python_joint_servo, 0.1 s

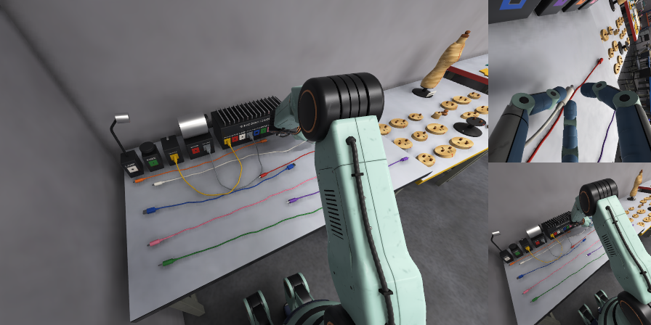R joints 14 36 89 104 -51 6, 540 -341 60, 11 -83 -54, -82 -38 42, 18, tips 0 -13 147, 21 13 147, -11 7 146. Torso joints 165. Base. Camera 53 181 593, 62 -24 -75, -37 -93 0
arm.servo_j([0.239, 0.629, 1.557, 1.808, -0.899, 0.099])
arm.gripper.move(0.018)
arm.move_thumb(0.000, -0.013, 0.147)
arm.move_index(0.021, 0.013, 0.147)
arm.move_middle(-0.011, 0.007, 0.146)
torso.move(0.165)
base.move(0.000, 0.000, 0.000)

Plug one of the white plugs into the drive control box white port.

arm.servo_j([0.244, 0.554, 1.681, 1.683, -0.786, 0.136])
arm.gripper.move(0.003)
arm.move_thumb(0.000, -0.010, 0.145)
arm.move_index(0.021, 0.013, 0.146)
arm.move_middle(-0.007, 0.002, 0.144)
